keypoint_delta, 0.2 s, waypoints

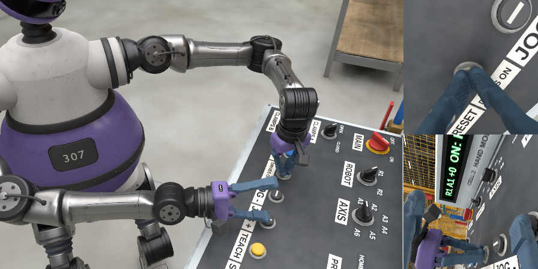R 139 602 475, 100 3 6, -3 100 -1, 100. L 209 660 621, 1 100 0, -93 1 -37, 0. Camera 1602, 0 66 75, 100 0 0

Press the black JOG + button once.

R501513500499500499499500499 L501508499498499502498499502
